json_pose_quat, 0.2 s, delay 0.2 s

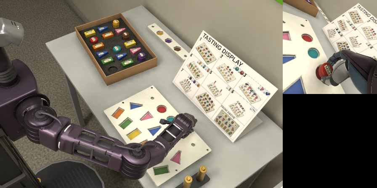R 572 -306 42, 0 0 -100, 88 47 0, 38, tips 13 13 104, 20 64 105, 5 64 105, -8 35 47, -18 35 43. Base. Camera 38 -747 1119, 36 51 -78, 82 -58 0
{"arm": {"position": [0.572, -0.306, 0.042], "rotation": [0.001, -0.512, -0.859, -0.001], "gripper": 0.038, "thumb": [0.013, 0.013, 0.104], "index": [0.020, 0.064, 0.105], "middle": [0.005, 0.064, 0.105], "ring": [-0.008, 0.035, 0.047], "little": [-0.018, 0.035, 0.043]}, "base": [0.000, 0.000, 0.000]}

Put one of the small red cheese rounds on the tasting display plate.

{"arm": {"position": [0.573, -0.304, 0.038], "rotation": [-0.003, -0.516, -0.857, 0.000], "gripper": 0.023, "thumb": [0.014, 0.032, 0.100], "index": [0.019, 0.054, 0.103], "middle": [0.005, 0.055, 0.103]}}
